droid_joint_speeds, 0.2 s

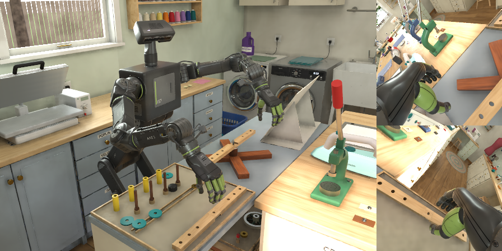R joints 62 44 -28 61 50 -76 -1, 635 -455 91, 0 0 -100, 100 -4 0, 46, tips 15 16 124, 21 77 125, 4 78 125, -12 78 122, -27 80 110. L joints 103 31 -96 85 78 -61 39, 600 91 155, 0 0 -100, -94 35 0, 65, tips 15 -7 125, 21 -86 125, 4 -86 126, -12 -87 122, -27 -89 109. Torso joints 402. Base. Camera 1088 -1209 663, -54 76 -36, 82 57 -2

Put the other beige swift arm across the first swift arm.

[0.03, -0.05, 0.02, -0.46, 0.02, 0.26, -0.32, 0.51, 0.000, 0.000, 0.000, 0.000, 0.000, 0.000, 0.000, 0.000, 0.000, 0.000, 0.000, 0.000, 0.000, 0.000, 0.000, 0.00, 0.00, 0.00, 0.01, 0.00, 0.00, 0.00, 0.32, 0.000, 0.000, 0.000, 0.000, 0.000, 0.000, 0.000, 0.000, 0.000, 0.000, 0.000, 0.000, 0.000, 0.000, 0.000, 0.000, 0.000, 0.000, 0.00]
